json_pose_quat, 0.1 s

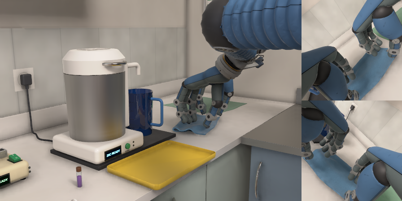R 785 -476 49, 10 3 -99, 87 48 10, 37, tips 26 43 198, 37 107 199, 7 107 199, -22 108 194. L 745 -314 49, 13 3 -99, -99 8 -12, 38, tips 26 -43 198, 37 -107 200, 7 -107 199, -22 -108 194. Camera 144 712 371, 61 -76 -21, -78 -63 -1
{"right": {"position": [0.785, -0.476, 0.049], "rotation": [0.035, 0.506, 0.861, 0.037], "gripper": 0.037, "thumb": [0.026, 0.043, 0.198], "index": [0.037, 0.107, 0.199], "middle": [0.007, 0.107, 0.199], "ring": [-0.022, 0.108, 0.194]}, "left": {"position": [0.745, -0.314, 0.049], "rotation": [0.058, -0.679, 0.731, -0.031], "gripper": 0.038, "thumb": [0.026, -0.043, 0.198], "index": [0.037, -0.107, 0.200], "middle": [0.007, -0.107, 0.199], "ring": [-0.022, -0.108, 0.194]}}

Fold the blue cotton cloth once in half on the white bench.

{"right": {"position": [0.785, -0.477, 0.047], "rotation": [0.035, 0.507, 0.861, 0.037], "gripper": 0.038}, "left": {"position": [0.744, -0.315, 0.047]}}
